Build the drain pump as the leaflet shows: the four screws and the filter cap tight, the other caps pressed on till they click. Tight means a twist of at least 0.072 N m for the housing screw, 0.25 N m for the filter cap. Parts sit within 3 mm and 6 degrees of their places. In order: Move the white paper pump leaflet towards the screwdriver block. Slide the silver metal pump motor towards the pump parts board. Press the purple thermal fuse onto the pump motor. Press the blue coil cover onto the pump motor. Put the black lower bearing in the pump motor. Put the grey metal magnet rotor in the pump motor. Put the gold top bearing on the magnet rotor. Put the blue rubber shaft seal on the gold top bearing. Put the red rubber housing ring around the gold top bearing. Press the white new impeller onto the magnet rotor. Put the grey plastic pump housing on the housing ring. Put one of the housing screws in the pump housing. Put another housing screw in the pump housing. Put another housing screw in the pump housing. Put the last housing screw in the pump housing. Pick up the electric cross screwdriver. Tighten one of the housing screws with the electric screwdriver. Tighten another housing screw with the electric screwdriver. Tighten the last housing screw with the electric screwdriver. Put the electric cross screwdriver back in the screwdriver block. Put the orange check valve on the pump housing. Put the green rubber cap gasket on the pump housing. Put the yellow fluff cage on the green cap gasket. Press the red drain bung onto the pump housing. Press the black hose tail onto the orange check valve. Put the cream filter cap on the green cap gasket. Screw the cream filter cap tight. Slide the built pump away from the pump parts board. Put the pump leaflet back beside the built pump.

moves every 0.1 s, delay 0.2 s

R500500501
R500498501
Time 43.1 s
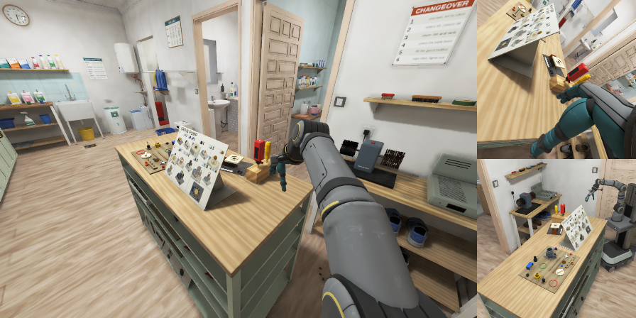C527 R532580365500600499481501598081t513490603i518589604m503589605e532557266 E489527

R500494501e500494500
R501488500e500488500
R501481500e500481499
R501475500e500477500
R500470501e500475502
R500471501e500475502
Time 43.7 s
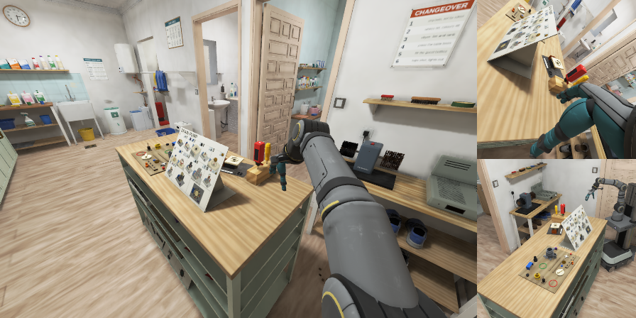C527 R532579365500600499481501598081t513490603i518589604m503589605e532557266 E489527

R500474501e500475501
R500475501e500475500
R500475501e500475500
R501474501e500475500
R501474501e500475500
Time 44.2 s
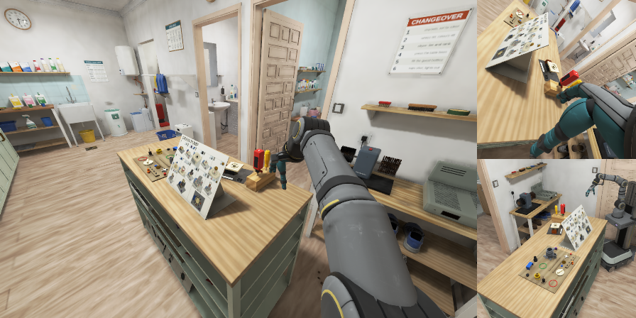C527 R532578365500600499481501598081t513490603i518589604m503589605e532557266 E489527

R501475500e500475500
R500476500e500475500
R500475500e500475500
R500475501e500475500
R500475501e500475500
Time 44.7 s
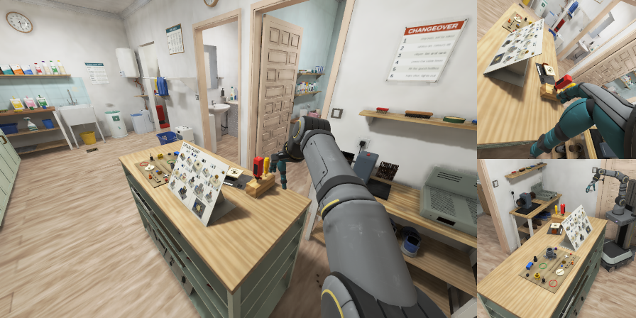C527 R532578365500600499481501598081t513490603i518589604m503589605e532557266 E489527

R501476501e500475500
R501476501e500475500
R501475501e500475500
R500475501e500475500
R500478501e500475499
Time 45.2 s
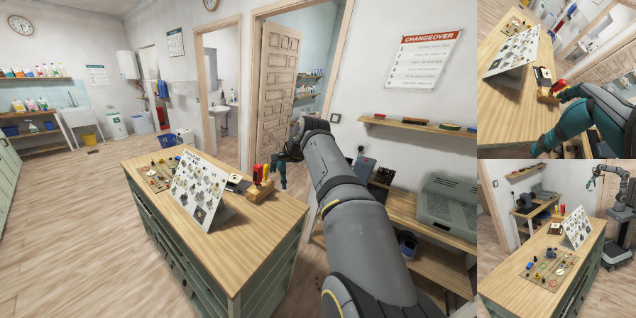C527 R532578365500600499481501598081t513490603i518589604m503589605e532557266 E489527

R500483501e500476498
R500490500
hold
hold
R501499501
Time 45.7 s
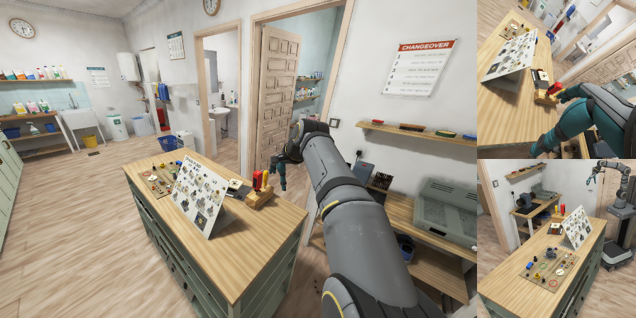C527 R532580365500600499481501598081t513490603i518589604m503589605e532557266 E489527

hold
hold
hold
E509504
E530513
E562526
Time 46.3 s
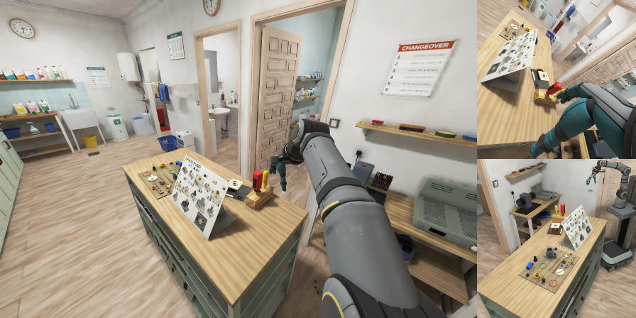C527 R532580365500600499481501598081t513490603i518589604m503589605e532556266 E489527

E595540
E623552
E641560
E647563
E641560
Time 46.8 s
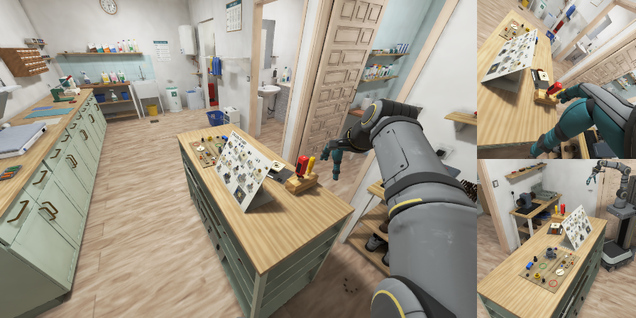C535 R577576346499600499515501599081t513490603i518589604m503589605e544553253 E509535

E622552
E593539
E557524
hold
hold
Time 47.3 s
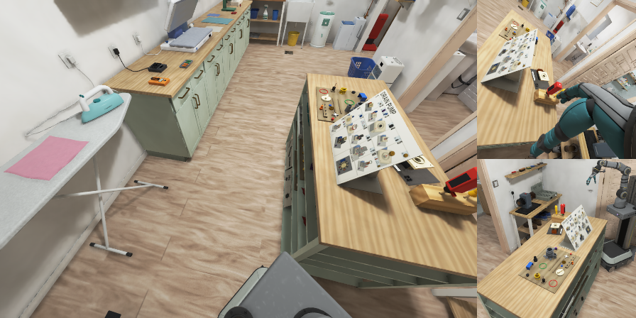C553 R635570270499600500575501566081t513490603i518589604m503589605e550546220 E549553

hold
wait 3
E499500
E485500
E459499
E424497
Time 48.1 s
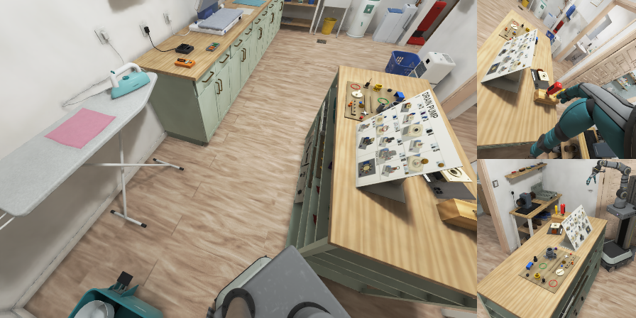C555 R639569257499600500581501558081t513490603i518589604m503589605e548546216 E555555

E393496
E371495
E363495
E370495
E392496
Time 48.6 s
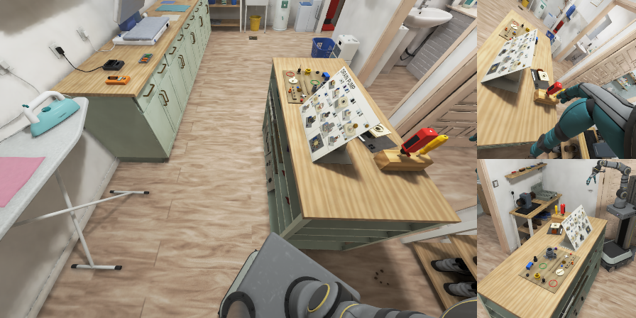C554 R617569310499600499552501585081t513490603i518589604m503589605e550546236 E532554

E425497
hold
hold
hold
hold
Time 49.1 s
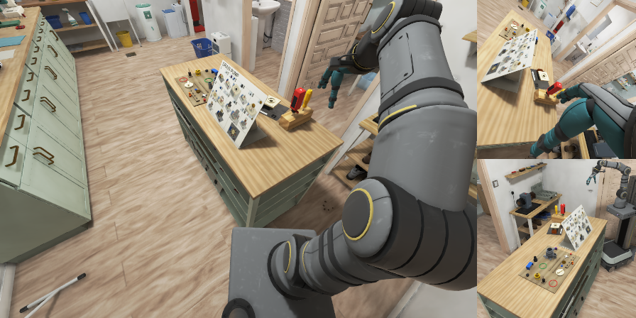C553 R560569359499600499501501600081t513490603i518589604m503589605e540546261 E501553

hold
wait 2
B500503499
B499510495
B498521490
B496533486
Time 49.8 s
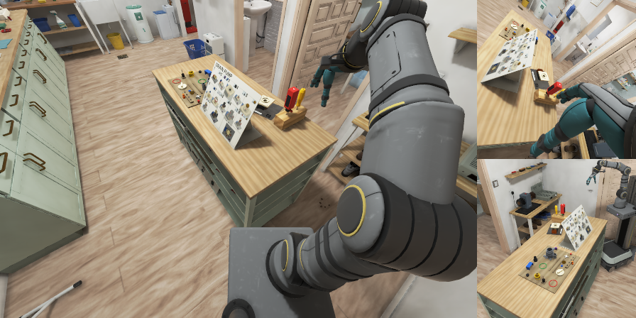C553 R557570360499600499499501600081t513490603i518589604m503589605e539546262 E500553

B496544481
B495552477
B495558474
B494563472
B494566471
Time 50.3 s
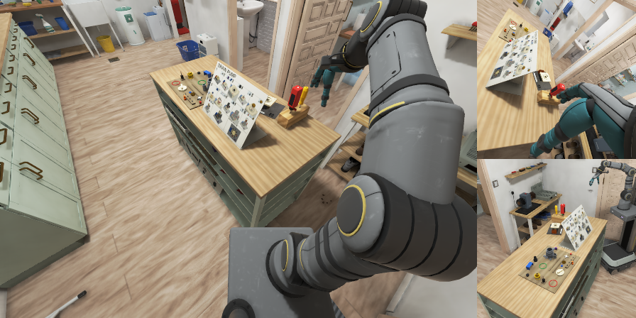C553 R557570360499600499499501600081t513490603i518589604m503589605e539546262 E500553

B494566471
B495564472
B495561473
B495555476
B496547480
